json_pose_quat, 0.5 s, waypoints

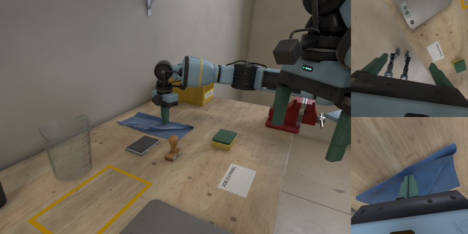R 531 -631 19, -3 4 -100, -47 88 5, 2. L 428 -59 238, 0 0 -100, 0 -100 0, 110. Camera 718 202 403, -24 -88 -40, -97 26 2
{"right": {"position": [0.531, -0.631, 0.019], "rotation": [0.010, 0.242, -0.970, -0.021], "gripper": 0.002}, "left": {"position": [0.428, -0.059, 0.238], "rotation": [0.002, 1.000, 0.000, 0.001], "gripper": 0.110}}

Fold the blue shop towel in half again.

{"right": {"position": [0.531, -0.615, 0.058], "rotation": [0.011, 0.192, -0.981, -0.021], "gripper": 0.001}, "left": {"position": [0.428, -0.060, 0.238]}}
